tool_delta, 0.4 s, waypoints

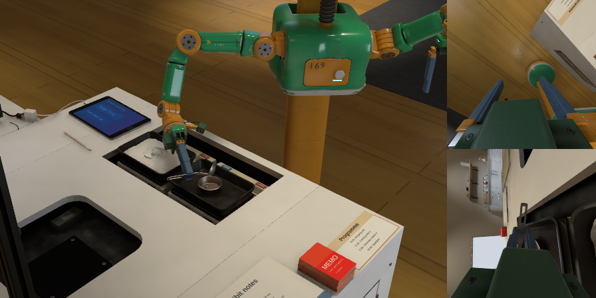R -91 908 1263, 29 35 -89, -14 94 32, 13. L 567 676 1321, 0 100 0, -100 0 -5, 80. Camera 953, 0 55 84, 100 0 0

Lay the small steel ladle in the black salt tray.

R504494481487484479495 L500500500500500500500
